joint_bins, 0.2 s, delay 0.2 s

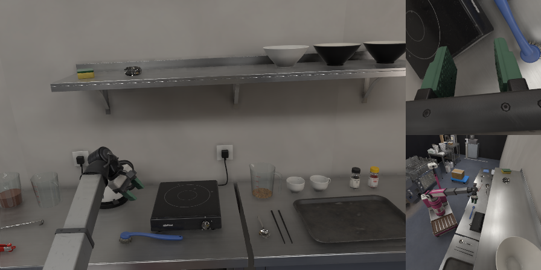R joints -44 112 181 192 -35 -100 -68, 637 534 213, 49 -30 -82, -86 -28 -42, 46. Camera 43 -448 804, 66 68 -32, 70 -71 -4

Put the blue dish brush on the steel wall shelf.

127 123 126 126 123 128 100 124
